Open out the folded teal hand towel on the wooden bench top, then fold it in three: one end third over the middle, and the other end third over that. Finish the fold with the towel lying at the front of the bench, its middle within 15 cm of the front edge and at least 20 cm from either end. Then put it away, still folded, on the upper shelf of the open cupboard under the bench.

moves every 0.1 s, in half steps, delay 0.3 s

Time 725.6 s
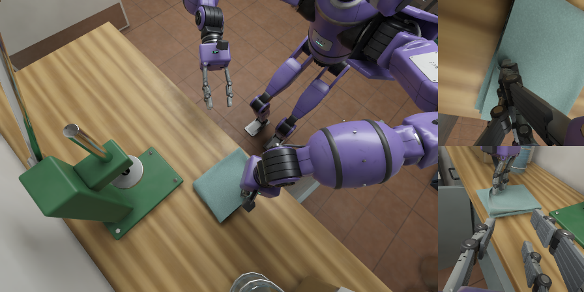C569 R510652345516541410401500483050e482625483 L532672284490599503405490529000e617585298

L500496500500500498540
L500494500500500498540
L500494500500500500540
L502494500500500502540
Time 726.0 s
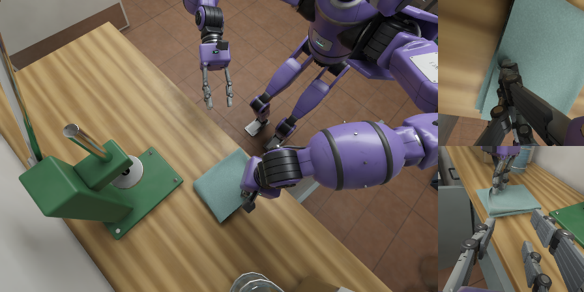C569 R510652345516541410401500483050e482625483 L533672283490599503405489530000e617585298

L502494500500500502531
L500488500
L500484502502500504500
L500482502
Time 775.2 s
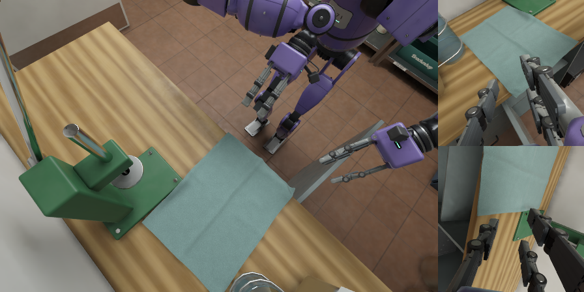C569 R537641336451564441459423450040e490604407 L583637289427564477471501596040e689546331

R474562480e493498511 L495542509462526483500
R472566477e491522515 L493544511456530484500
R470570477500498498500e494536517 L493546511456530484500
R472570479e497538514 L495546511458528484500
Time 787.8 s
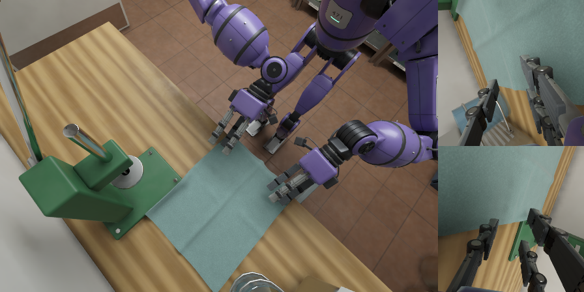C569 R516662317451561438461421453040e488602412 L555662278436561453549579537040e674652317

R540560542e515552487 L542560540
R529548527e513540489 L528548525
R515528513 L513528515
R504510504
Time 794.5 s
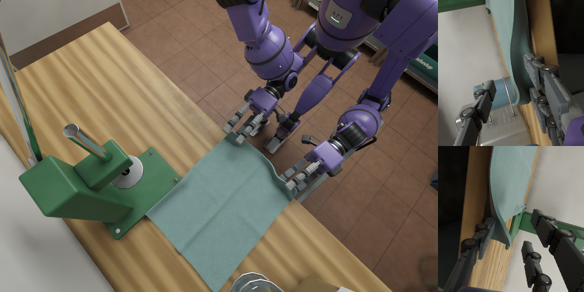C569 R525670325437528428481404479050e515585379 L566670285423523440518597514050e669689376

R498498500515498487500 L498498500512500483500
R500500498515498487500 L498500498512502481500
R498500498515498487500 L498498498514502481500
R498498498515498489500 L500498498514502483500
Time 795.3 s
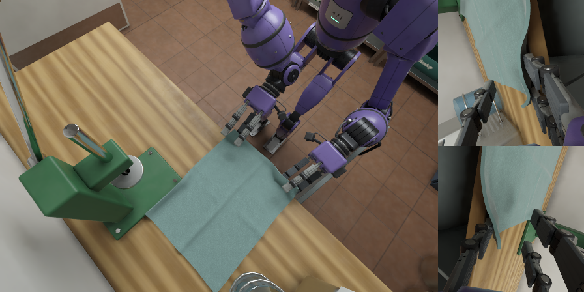C569 R525670325444552435467414461050e510572386 L566670284431550448540586531050e664686358

hold
hold
hold
R500502500500500500460 L500500502500500500460
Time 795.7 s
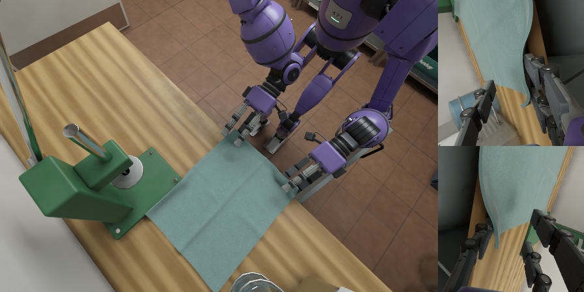C569 R525670324445554436465416458050e510571387 L565670284432553449543585532050e663686356

R500502502500500500460 L502500502500500500460
R502500502500500500460 L502500502500500500460
R502500502500500500460 L502500502
R502500502500500500464 L502500502500500500460
R502500504 L502500502502500500463
hold
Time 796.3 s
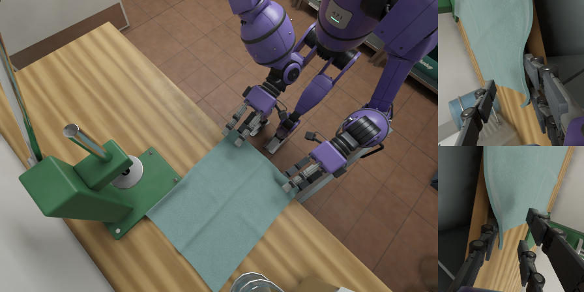C569 R525670325445554436465416458018e510571387 L566670285432553449543585531036e663686357

L500500500500500500500
L500500500
hold
hold
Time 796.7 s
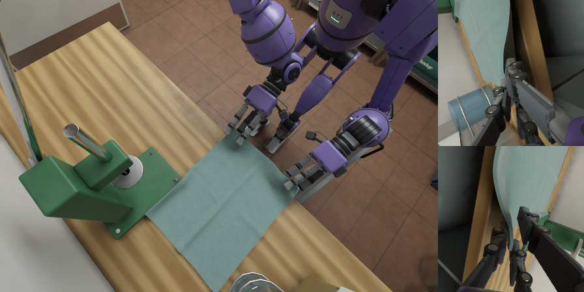C569 R525670325445554436465416458006e510571387 L566670285432553449543585532000e663686357

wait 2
R498496502502500498500 L498496502502498498500
R494490505506500495500 L494490505505494493500e471502487
R489480509509498493500 L489478507509490489500e449500471
R487470513511498491500 L485470509511486487500
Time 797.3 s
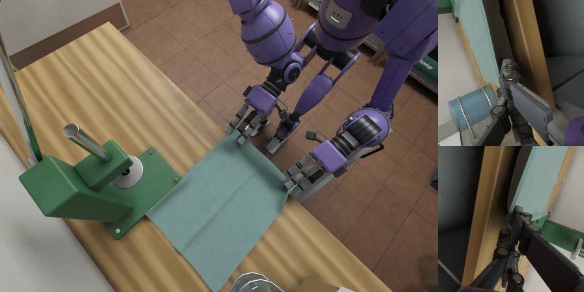C569 R525669325446555437464417458000e510571387 L566670285433554449543584533000e663686356

R489458513511500489500e490442543 L487458511511488487500
R491450513511500491500e496436545 L491450511509492487500e455472426
R495446513509500493500e498440544 L493446511507496489500e474458416
R495448511507500493500e500448542 L495448509507498491500e482454419
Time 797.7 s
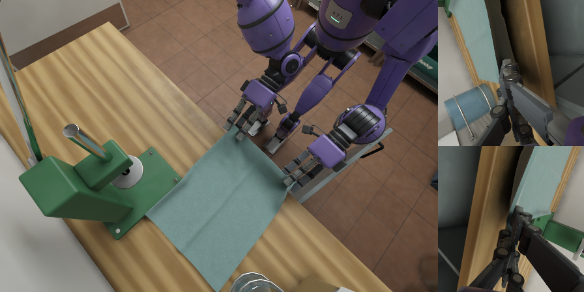C569 R523664327449562440460421453000e507564392 L563665287441562448546579541000e654685351

R495460507506500495500 L497460506e488460437
R496476504504500498500 L498474504504500496500e494472456
R498488502 L500488502e496484476
R500494500 Le499492492
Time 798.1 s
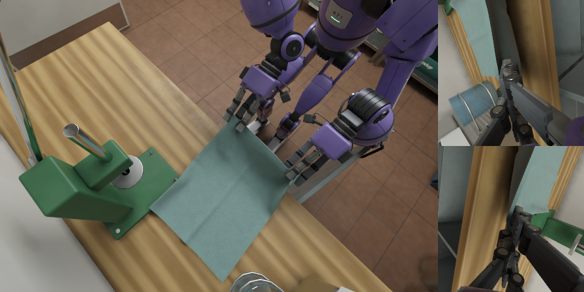C569 R522653330453568444456427448000e507551402 L562653289447568450550573546000e647678335

L500500500
hold
hold
hold
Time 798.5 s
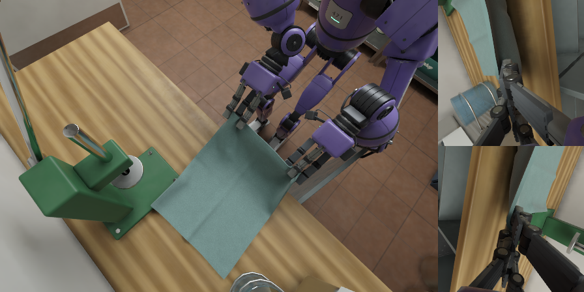C569 R522651330454569444456428447000e507548405 L562651290448569451551572547000e646674329

R500490502 L502490500e503492490
R502476502 L502476500498498502500e508480477
R506454501498500502500e492488525 L506454499496500504500e516460456
R508438501496502504500e489486533 L510436501496500504500e524442439
R508422503494502505500 L510420501497500506500e529420427
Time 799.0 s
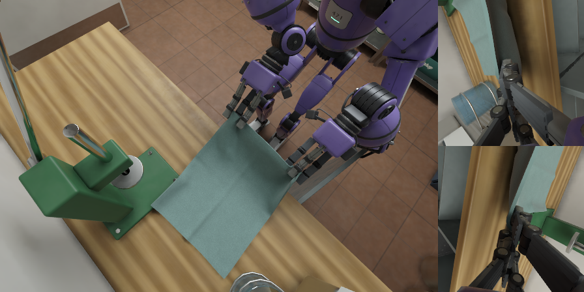C569 R522649330454569444456428447000e507548405 L562649290447569450551572547000e646673328

R512410503492500505500e498470542 L512410501497502506500e537402424
R514406505494500505500e494476545 L514404503495502507500e541390428
R513406507495500507500e492484541 L514402505495502507500e544382438
R513406505493500507500e487494537 L515404507495504507500e549378449
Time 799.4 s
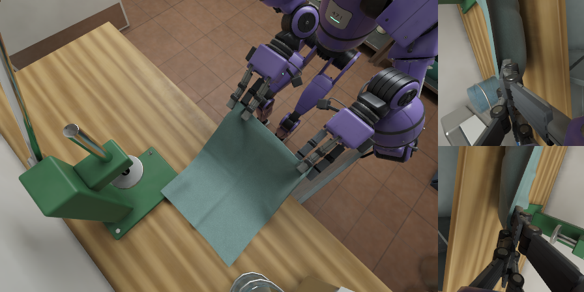C569 R524632330451565442458424451000e506541414 L564632290445565448547576544000e653656312

R513408505493502507500e487496533 L515404507495504507500e555376463
R513406507495500507500e489498529 L517404506495504509500e554378475
R515404507495500507500e490500527 L517402506495502509500e533402483
R513408509494500505500e494496525 L515404509497502506500e521412488
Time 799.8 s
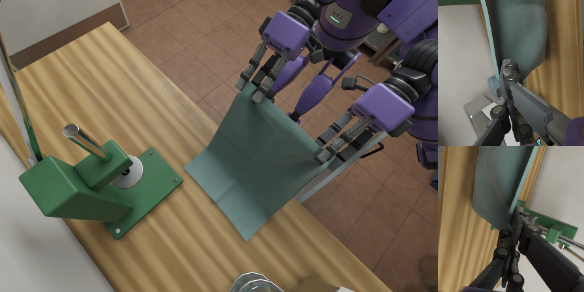C569 R527614332449561439461421454000e504539421 L567614291441561447545579541000e661636303

R511408509494500505500e498494522 L513404509496502504500e520410494
R509416509494500505500e498496516 L513414509496502504500e512424497
R509432509e497502508 L511428509496502504500
R505450506498502502500e496504502 L507446505
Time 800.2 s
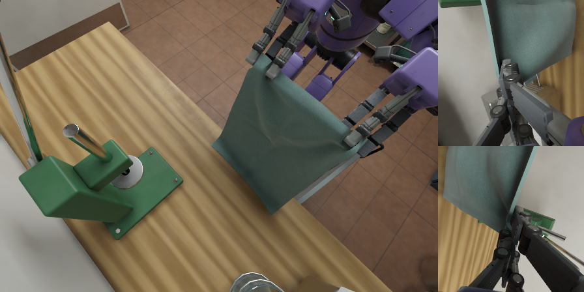C569 R530593333447556437464417457000e503539427 L570594293438556445542583537000e668613298

R502470502498500502500e498504498 L504466502498500502500
R500486500e498504498 L502484500
hold
hold
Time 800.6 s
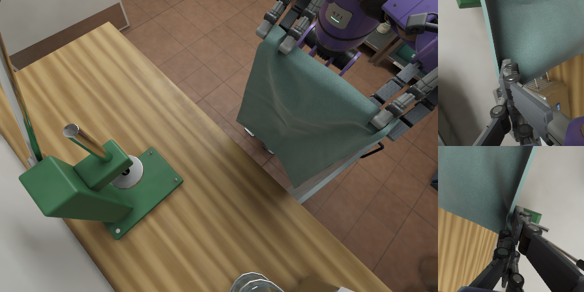C569 R532580335446554436465416459000e502538430 L572580295436553445540585535000e670600298

hold
hold
hold
hold
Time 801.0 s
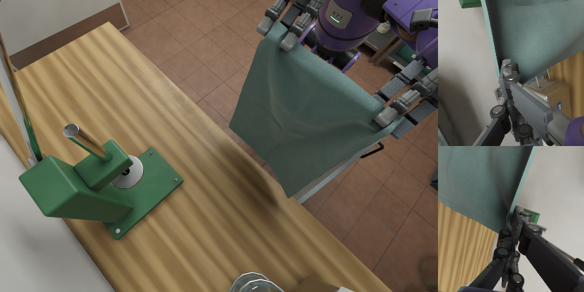C569 R532579335446553435465415459000e501539430 L572579295436553445540585535000e670599298

hold
hold
hold
hold
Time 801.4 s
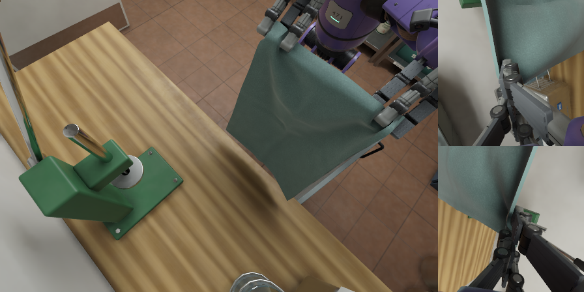C569 R532579335446553435466415459000e501539430 L572579295436553445540585535000e670599298

hold
hold
hold
hold
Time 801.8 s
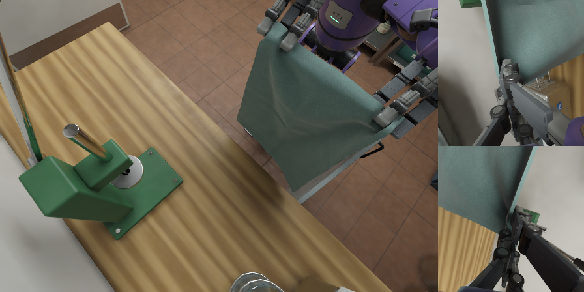C569 R532579335446553435466415459000e501539430 L572579295436553445540585535000e670599298

hold
hold
hold
hold
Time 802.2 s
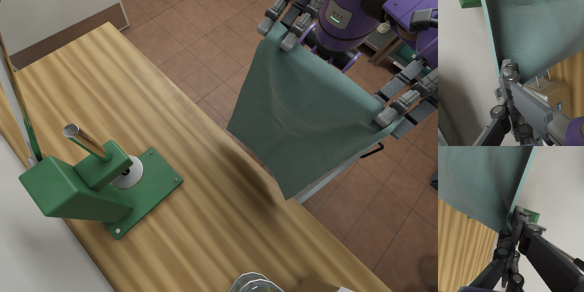C569 R532579335446553435466415459000e501539430 L572579295436553445540585535000e670599298

hold
hold
hold
hold
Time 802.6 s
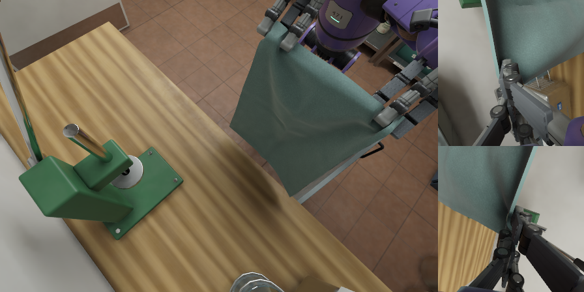C569 R532579335446553435466415459000e501539430 L572579295436553445540585535000e670599298

hold
hold
hold
hold
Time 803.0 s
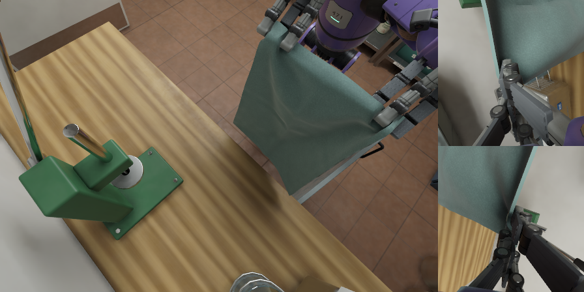C569 R532579335446553435466415459000e501539430 L572579295436553445540585535000e670599298

hold
hold
hold
hold
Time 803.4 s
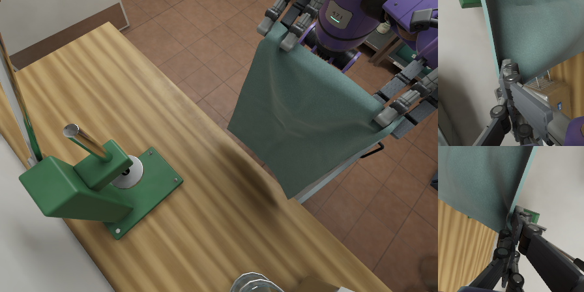C569 R532579335446553435466415459000e501539430 L572579295436553445540585535000e670599298

hold
hold
hold
hold
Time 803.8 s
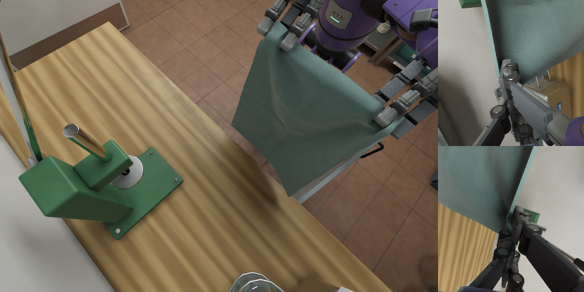C569 R532579335446553435466415459000e501539430 L572579295436553445540585535000e670599298

hold
hold
hold
hold
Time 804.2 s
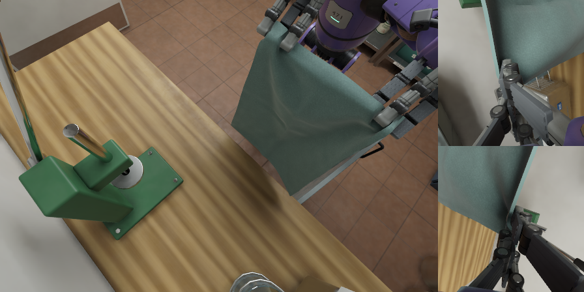C569 R532579335446553435466415459000e501539430 L572579295436553445540585535000e670599298

hold
hold
hold
hold
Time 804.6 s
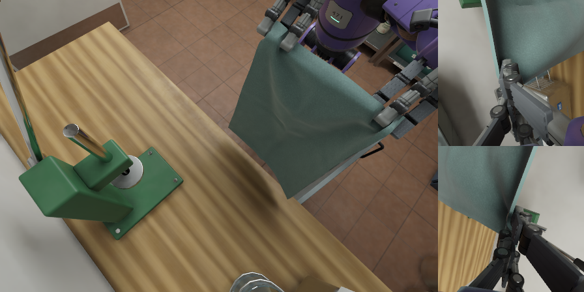C569 R532579335446553435466415459000e501539430 L572579295436553445540585535000e670599298

hold
hold
hold
hold
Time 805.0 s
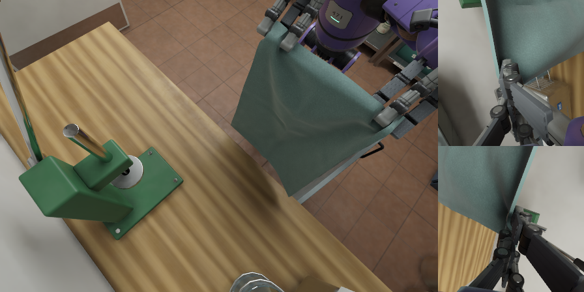C569 R532579335446553435466415459000e501539430 L572579295436553445540585535000e670599298

hold
hold
hold
hold
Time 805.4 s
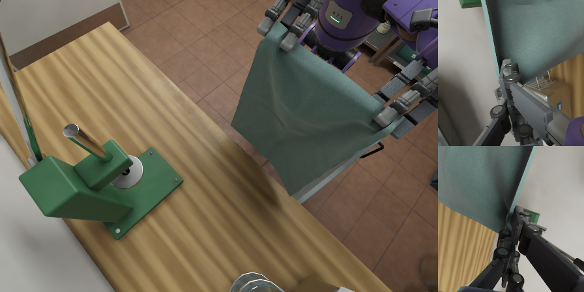C569 R532579335446553435466415459000e501539430 L572579295436553445540585535000e670599298

hold
hold
R504500504504502498500 L504498504504500498500e510486503
R509500507508502495500 L511498511505500493500e517466508
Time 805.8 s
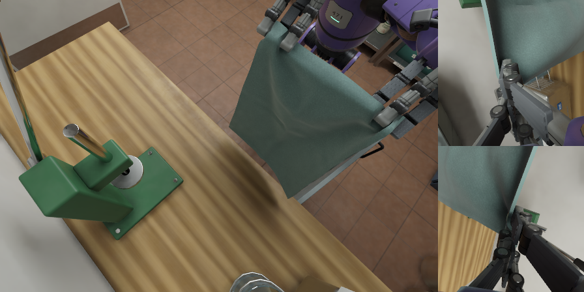C569 R532579335446553435466415459000e501539430 L572579295436553445540585535000e670599298

R515498513511500491500 L520498520509500487500e527446512
R518500518515502487500e502494504 L526500526514500483500e524444516
R518510518517502484500e506496495 L529510527516500482500e528450519
R517526514517502486500e503500492 L526526526516500482500e532460519
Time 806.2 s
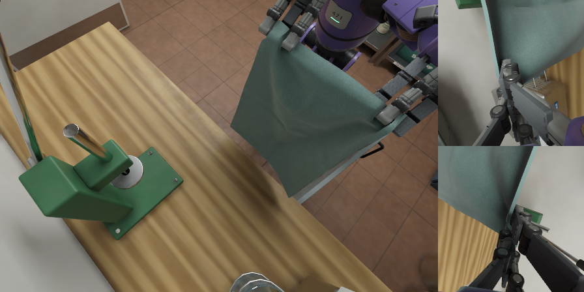C569 R534579337447559438462419455000e502538430 L574579297439558447544581538000e673593299

R513544509513502489500e497508486 L520544516513500487500e521490512
R506560503509500491500e491518485 L509560507509500491500e506524499
R495568494506500495500e488524483 L496570496505500493500e497544492
R485570487504500498500e486530479 L485572487
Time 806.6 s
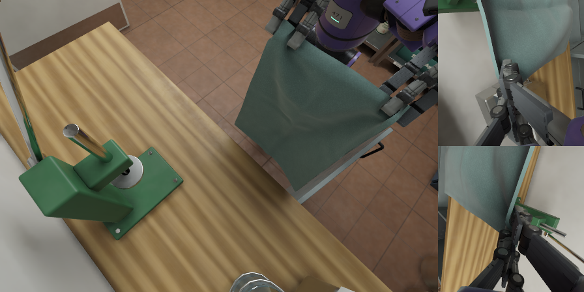C569 R537584340453570447453429447000e502538428 L580584302446570453553571546000e678586303

R474566476500500500500e484534479 L474566474500500500500
R462562463498500502500e482536482 L462560461498500502500
R451558452494500505500e482540480 L449558449496500504500
R443552445493500507500e480542482 L440554439493500507500
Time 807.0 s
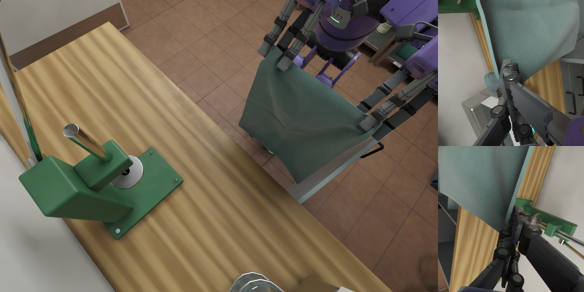C569 R535597338455573449452431445000e500543425 L578597300448573455555569548000e678593302

R438554443493500507500e482542482 L438554437493500509500
R438556441493500507500e484542481 L436554438493500509500
R440550441491498507500 L436550438493500509500
R440552443491498507500 L438552437493500509500
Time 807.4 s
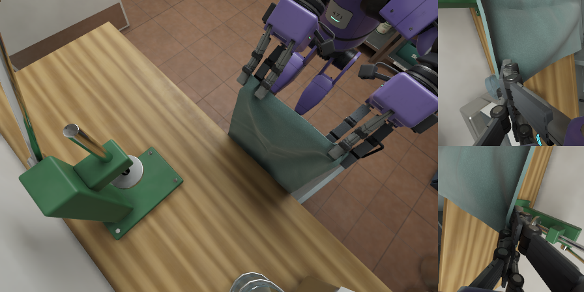C569 R523611326452569446454427448000e496553419 L565611287445569453552572545000e673605299

R438552443491500507500 L438552435493500509500
R438552443493500507500 L436552436493500509500
R438552441493500507500e496546474 L438554437491500509500
R440556441491500509500e496544476 L440556437491500509500
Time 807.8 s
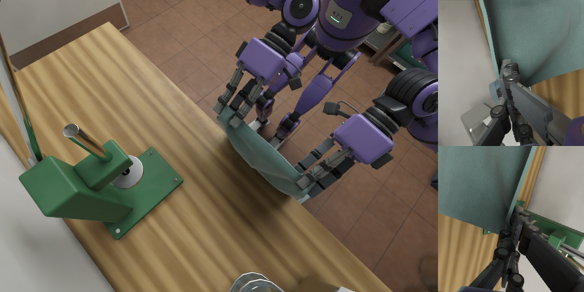C569 R512621315449564442458423452000e493561416 L553621275442564450548576542000e667613298

R440558443491500509500e500550474 L442558439493500509500e480532502
R441562445491500509500e499554472 L442560441493498509500e457556510
R438562443491500507500e501556472 L442560441491498509500e449566515
R439566445491500507500e504560474 L442568441493500509500
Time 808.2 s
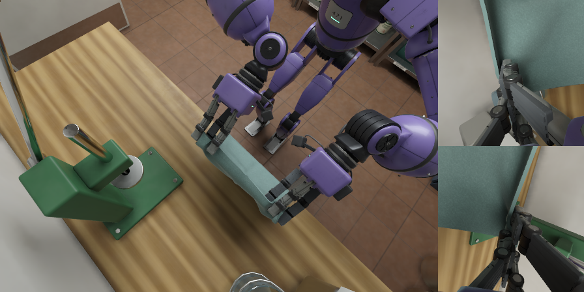C569 R499634302446558439462419456000e492571410 L539634261438558447544581538000e658624298

R440562443491498509500e509560469 L442560439491500511500
R443562445491498509500 L444562443491498509500
R443556449491500507500 L447556447493498509500
R447550453493500507500 L451550448493500509500
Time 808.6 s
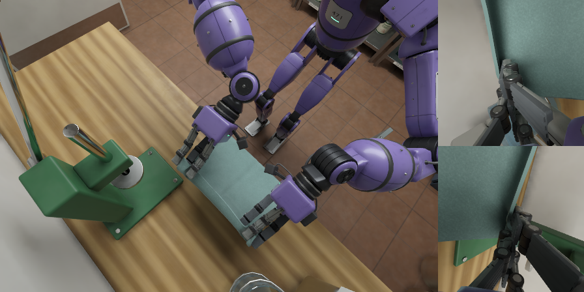C569 R486648289443552436466414461000e493583403 L526648249435552445539585534000e648635300

R452542456493500507500 L458542454493500507500
R458534462493500507500 L462536457495500507500
R463526467494500505500 L467526465494500505500
R470520475496500504500 L473520470496498504500
